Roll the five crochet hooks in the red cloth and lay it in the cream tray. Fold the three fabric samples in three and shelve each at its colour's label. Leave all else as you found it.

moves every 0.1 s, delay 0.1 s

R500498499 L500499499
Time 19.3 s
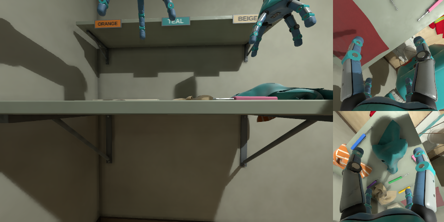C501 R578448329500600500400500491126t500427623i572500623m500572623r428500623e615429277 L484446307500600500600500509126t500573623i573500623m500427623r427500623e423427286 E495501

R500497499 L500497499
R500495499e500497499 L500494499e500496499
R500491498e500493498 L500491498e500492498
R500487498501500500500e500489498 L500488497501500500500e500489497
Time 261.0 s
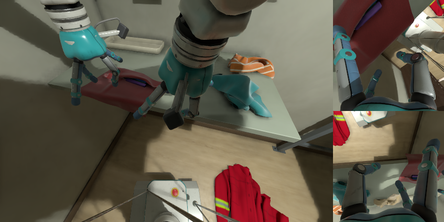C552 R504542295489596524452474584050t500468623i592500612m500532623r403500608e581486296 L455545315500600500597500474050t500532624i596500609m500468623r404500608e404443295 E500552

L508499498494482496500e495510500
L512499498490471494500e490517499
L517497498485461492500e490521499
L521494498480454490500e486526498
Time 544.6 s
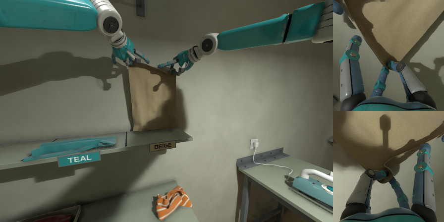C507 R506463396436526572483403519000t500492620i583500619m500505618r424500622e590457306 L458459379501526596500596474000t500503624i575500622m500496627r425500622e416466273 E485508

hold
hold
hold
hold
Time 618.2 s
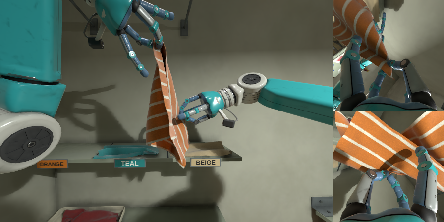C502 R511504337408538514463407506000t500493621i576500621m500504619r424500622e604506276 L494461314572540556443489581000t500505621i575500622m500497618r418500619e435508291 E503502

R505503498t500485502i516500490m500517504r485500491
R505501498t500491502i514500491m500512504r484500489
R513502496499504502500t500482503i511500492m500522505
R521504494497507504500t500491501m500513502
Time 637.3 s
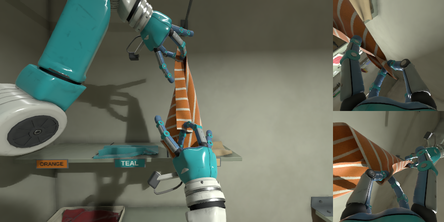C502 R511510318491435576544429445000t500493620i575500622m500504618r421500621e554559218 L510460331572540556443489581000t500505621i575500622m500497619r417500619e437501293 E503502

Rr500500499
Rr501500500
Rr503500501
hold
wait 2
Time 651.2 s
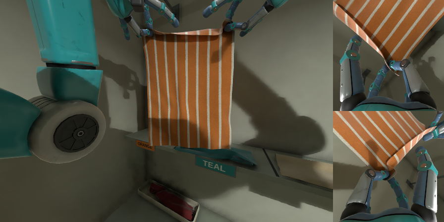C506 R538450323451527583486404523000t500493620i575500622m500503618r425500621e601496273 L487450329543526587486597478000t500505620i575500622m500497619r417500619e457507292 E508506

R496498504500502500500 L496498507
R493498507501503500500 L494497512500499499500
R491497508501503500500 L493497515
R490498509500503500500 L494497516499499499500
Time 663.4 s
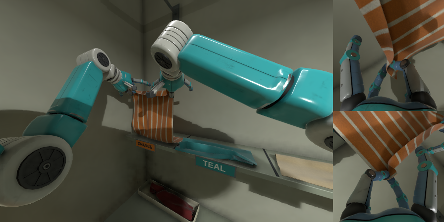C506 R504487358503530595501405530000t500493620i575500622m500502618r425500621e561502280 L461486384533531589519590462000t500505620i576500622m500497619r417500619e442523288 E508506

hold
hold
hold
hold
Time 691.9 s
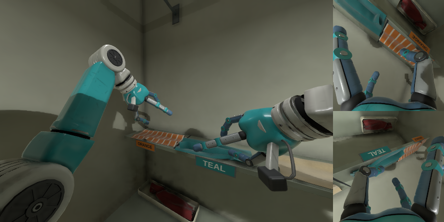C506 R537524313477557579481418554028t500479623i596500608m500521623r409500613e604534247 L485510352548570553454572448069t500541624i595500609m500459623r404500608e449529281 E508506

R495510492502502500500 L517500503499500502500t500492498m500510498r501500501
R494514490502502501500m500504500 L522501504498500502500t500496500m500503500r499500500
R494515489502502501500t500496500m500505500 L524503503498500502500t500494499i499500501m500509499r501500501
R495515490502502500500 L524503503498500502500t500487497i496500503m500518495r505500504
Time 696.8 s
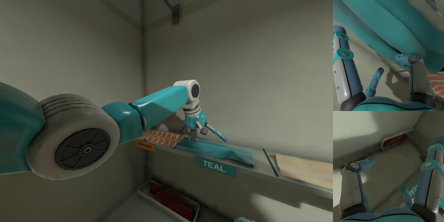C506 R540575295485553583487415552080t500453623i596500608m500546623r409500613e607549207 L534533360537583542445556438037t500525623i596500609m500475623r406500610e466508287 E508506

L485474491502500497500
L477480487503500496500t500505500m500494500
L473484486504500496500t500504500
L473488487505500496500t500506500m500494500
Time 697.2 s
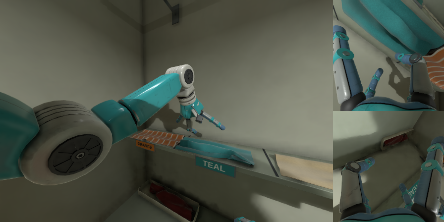C506 R540575295485553583487415552080t500453623i596500608m500546623r409500613e607549207 L529523356540580544447560440043t500528623i596500609m500472623r406500610e461512287 E508506

L473491486505500496500
L472494485505500497500t500505500m500494500
L471497485504500497500
L471500485504499497500t500505500m500495500
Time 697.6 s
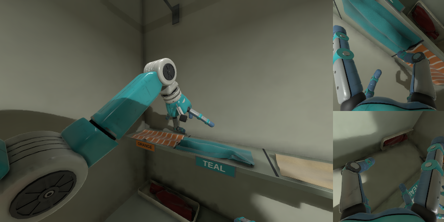C506 R540575295485553583487415552080t500453623i596500608m500546623r409500613e607549207 L517519351545574550450567445054t500534623i596500609m500467623r406500610e452524284 E508506

L471502485504498497500
L470504486504498497500t500505500m500495500
L470504488504498497500t500503500
L470505488503498497500t500504500m500495500
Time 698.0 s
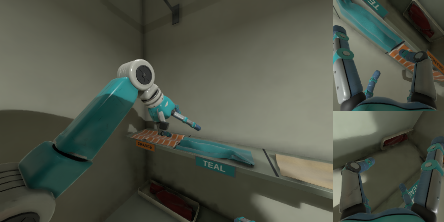C506 R540575295485553583487415552080t500453623i596500608m500546623r409500613e607549207 L504521345547569555455573448064t500539623i596500609m500462623r406500610e442534278 E508506

L470506487503497497500m500497500
L471507487503497497500t500503500m500497500
L472509488503497498500
L473512489502497498500t500502500m500497500
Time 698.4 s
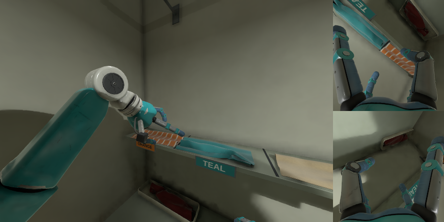C506 R540575295485553583487415552080t500453623i596500608m500546623r409500613e607549207 L491524339548563561461577450072t500543623i596500609m500458623r405500610e433543270 E508506

L474515490501497498500
L476519490501497498500t500502500
L479521491502497499500
L481523492502497499500m500499500
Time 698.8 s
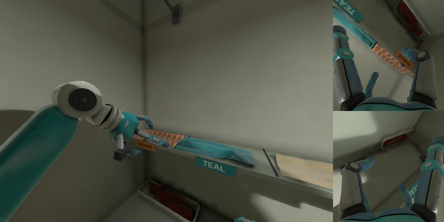C506 R540575295485553583487415552080t500453623i596500608m500546623r409500613e607549207 L480531335547561564465580451076t500545623i596500609m500455623r405500610e425550259 E508506

L483525493501497499500t500501500
L485527493501497499500m500499500e492511470
L487528494501497500500m500499500e494510470
L489528494501497500500
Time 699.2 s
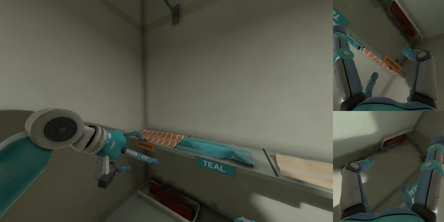C505 R540575295485553583487415552080t500453623i596500608m500546623r409500613e607549207 L472542332545559568468581451078t500546623i596500609m500455623r405500610e419555246 E508506

L489528495501497500500
L490529497500497500500t500501500m500499500
L493529497500497500500
L495526498
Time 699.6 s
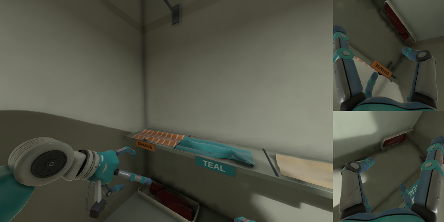C505 R540575295485553583487415552080t500453623i596500608m500546623r409500613e607549207 L467555330542558570471582450079t500546623i596500609m500454623r405500610e417558235 E508506

L496519498501498500500
L497512499
L499504499
hold
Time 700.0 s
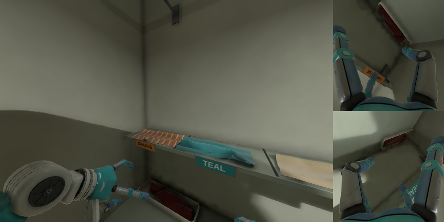C505 R541575295485553583487415552080t500453623i596500608m500546623r409500613e607549207 L465565330540557572472582450080t500547623i596500609m500454623r405500610e416559229 E508506

hold
E492508
E469532
E440564
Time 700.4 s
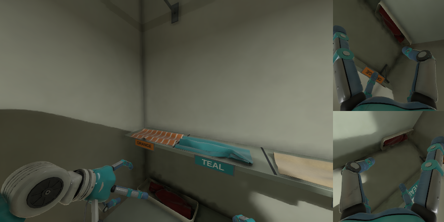C507 R539574295484553583486415551080t500453623i596500608m500546623r409500613e607548209 L463564329538557572473582449080t500547623i596500609m500454623r405500610e416558228 E507507

E416590
E408599
E420585
E448555
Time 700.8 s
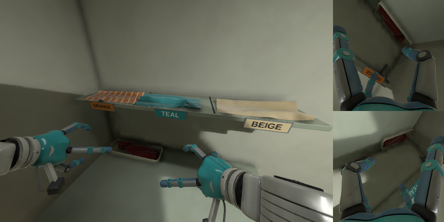C527 R513565306457553573470415544080t500453623i596500608m500546623r409500613e606539248 L430555313512557581491582443080t500547623i596500609m500454623r405500610e419549201 E488528

hold
hold
hold
hold
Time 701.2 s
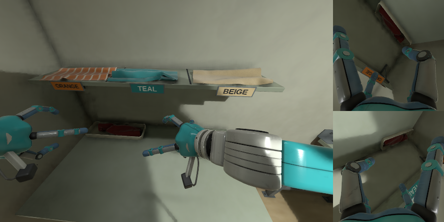C535 R502562309448553567465415540080t500453623i596500608m500546623r409500613e602536263 L419552304501557582499582443080t500547623i596500609m500454623r405500610e423546193 E480536

hold
hold
hold
hold
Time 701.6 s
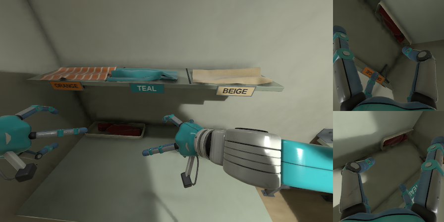C535 R502562309447553567464415539080t500453623i596500608m500546623r409500613e602536263 L419552304501557582499582443080t500547623i596500609m500454623r405500610e423545193 E480536

hold
hold
hold
hold
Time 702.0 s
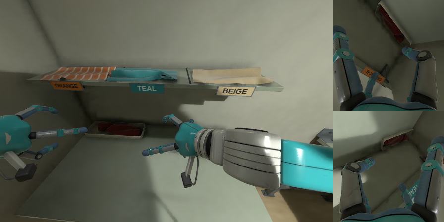C535 R502562309447553567464415539080t500453623i596500608m500546623r409500613e602536263 L419552304501557582499582443080t500547623i596500609m500454623r405500610e423545193 E480536

done
